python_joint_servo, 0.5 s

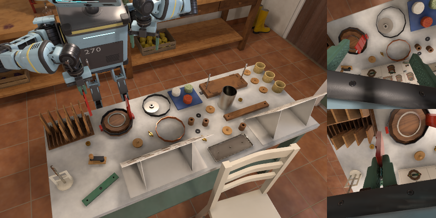R joints 129 37 -90 103 107 -98 63, 459 -158 328, -1 -1 -100, -7 100 -1, 6. L joints 143 44 -84 113 -56 106 -134, 361 187 429, 0 0 -100, 49 87 0, 110. Torso joints 457. Base. Camera 1258 -109 1094, -57 26 -78, 39 92 3
right.servo_j([2.250, 0.639, -1.569, 1.792, 1.875, -1.709, 1.100])
right.gripper.move(0.006)
left.servo_j([2.488, 0.768, -1.458, 1.977, -0.981, 1.847, -2.341])
left.gripper.move(0.110)
torso.move(0.457)
base.move(0.000, 0.000, 0.000)

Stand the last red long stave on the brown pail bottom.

right.servo_j([2.091, 0.563, -1.663, 1.845, 1.703, -1.528, 1.191])
right.gripper.move(0.000)
left.servo_j([2.492, 0.768, -1.456, 1.977, -0.979, 1.849, -2.340])
torso.move(0.456)
